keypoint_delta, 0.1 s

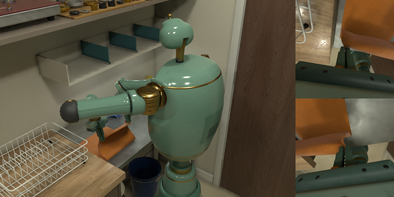R -121 920 1432, 12 98 -18, 61 7 79, 4. L -249 920 1261, 21 98 -7, 61 -8 79, 2. Base. Camera 1919, 0 48 88, 100 1 0

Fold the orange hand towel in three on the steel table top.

R500500500499501498505501505 L500501500497500495502499502
